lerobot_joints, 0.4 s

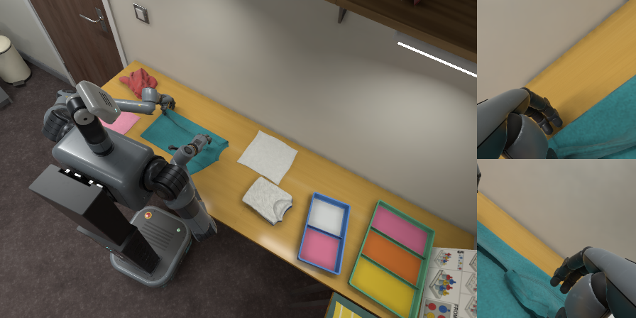R joints -9 33 -46 121 -36 -62 69, 461 -128 892, 34 -3 -94, 94 -9 34, 45, tips 17 16 124, 26 77 125, 6 78 124, -15 78 121. L joints 40 51 -66 96 28 -52 63, 610 165 851, -5 0 -100, -99 9 5, 45, tips 17 -16 124, 26 -77 124, 6 -77 124, -15 -78 121. Torso joints 730. Base. Camera -229 -500 2115, 50 11 -86, 40 -91 11
{"right_j1.pos": -9.1, "right_j2.pos": 32.8, "right_j3.pos": -46.1, "right_j4.pos": 120.8, "right_j5.pos": -36.5, "right_j6.pos": -61.9, "right_j7.pos": 69.3, "right_grip.pos": 47, "right_thumb_x.pos": 16.9, "right_thumb_y.pos": 15.8, "right_thumb_z.pos": 123.6, "right_index_x.pos": 26.3, "right_index_y.pos": 77.3, "right_index_z.pos": 125.1, "right_middle_x.pos": 5.6, "right_middle_y.pos": 77.6, "right_middle_z.pos": 124.3, "right_ring_x.pos": -15.4, "right_ring_y.pos": 77.9, "right_ring_z.pos": 121.2, "left_j1.pos": 39.7, "left_j2.pos": 50.7, "left_j3.pos": -66.4, "left_j4.pos": 96.0, "left_j5.pos": 27.6, "left_j6.pos": -52.2, "left_j7.pos": 63.1, "left_grip.pos": 47, "left_thumb_x.pos": 16.8, "left_thumb_y.pos": -16.2, "left_thumb_z.pos": 123.6, "left_index_x.pos": 26.3, "left_index_y.pos": -77.5, "left_index_z.pos": 124.2, "left_middle_x.pos": 5.6, "left_middle_y.pos": -77.5, "left_middle_z.pos": 124.3, "left_ring_x.pos": -15.3, "left_ring_y.pos": -77.5, "left_ring_z.pos": 121.0, "t1.pos": 730.2, "forward.pos": 0.0, "left.pos": 0.0, "turn_left.pos": 0.0}

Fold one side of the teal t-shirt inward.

{"right_j1.pos": -10.5, "right_j2.pos": 33.8, "right_j3.pos": -47.1, "right_j4.pos": 126.4, "right_j5.pos": -32.0, "right_j6.pos": -67.3, "right_j7.pos": 65.8, "right_grip.pos": 47, "right_thumb_x.pos": 17.3, "right_thumb_y.pos": 15.5, "right_thumb_z.pos": 123.5, "right_index_x.pos": 26.3, "right_index_y.pos": 77.2, "right_index_z.pos": 125.1, "right_middle_x.pos": 5.6, "right_middle_y.pos": 77.7, "right_middle_z.pos": 124.2, "right_ring_x.pos": -15.5, "right_ring_y.pos": 78.2, "right_ring_z.pos": 121.2, "left_j1.pos": 36.6, "left_j2.pos": 53.4, "left_j3.pos": -66.1, "left_j4.pos": 101.7, "left_j5.pos": 25.0, "left_j6.pos": -53.9, "left_j7.pos": 65.3, "left_grip.pos": 47, "left_thumb_x.pos": 16.9, "left_thumb_y.pos": -16.0, "left_thumb_z.pos": 123.6, "left_index_x.pos": 26.2, "left_index_y.pos": -77.5, "left_index_z.pos": 124.2, "left_middle_x.pos": 5.6, "left_middle_y.pos": -77.5, "left_middle_z.pos": 124.3, "left_ring_x.pos": -15.6, "left_ring_y.pos": -77.6, "left_ring_z.pos": 121.0, "t1.pos": 729.9, "forward.pos": 0.0, "left.pos": 0.0, "turn_left.pos": 0.0}
